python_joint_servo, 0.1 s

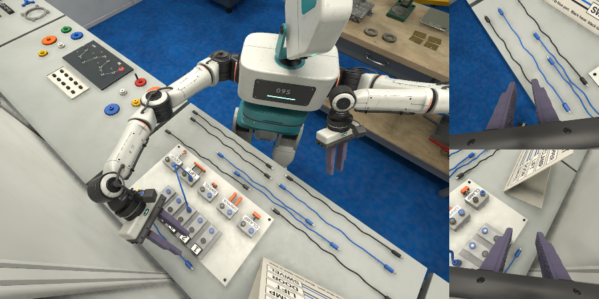R joints 99 32 -86 36 -55 83 -84, 676 -230 1079, 23 62 -74, 97 -10 22, 44. L joints 132 45 -102 141 -80 97 -54, 343 219 1057, 39 28 -88, 57 -82 0, 28. Torso joints 348. Base. Camera 737 -93 1767, -48 -9 -87, -19 98 0
right.servo_j([1.720, 0.560, -1.493, 0.620, -0.964, 1.448, -1.467])
right.gripper.move(0.044)
left.servo_j([2.309, 0.780, -1.782, 2.462, -1.393, 1.686, -0.946])
left.gripper.move(0.028)
torso.move(0.348)
base.move(0.000, 0.000, 0.000)

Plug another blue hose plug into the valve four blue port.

right.servo_j([1.671, 0.609, -1.489, 0.692, -0.955, 1.344, -1.341])
right.gripper.move(0.041)
